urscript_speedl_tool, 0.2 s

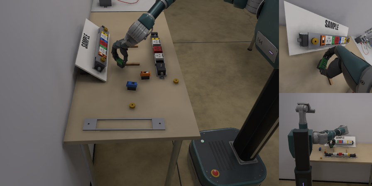R -83 685 927, 0 100 0, -73 0 69, 39, tips 15 21 124, 23 75 125, 6 75 125, -10 41 60, -21 40 55. Base. Camera 744, 1 70 71, 100 -2 0

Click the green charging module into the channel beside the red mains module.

speedl(in_tool([-0.026, -0.008, -0.113, 0.00, 0.00, 0.29]), a=5)
rq_move(190)
set_thumb([-0.005, -0.003, -0.001])
set_index([0.000, 0.000, 0.000])
set_middle([0.000, 0.000, 0.000])
set_ring([0.000, 0.002, -0.008])
set_little([-0.002, 0.000, -0.005])
set_base([0.000, 0.000, 0.00])
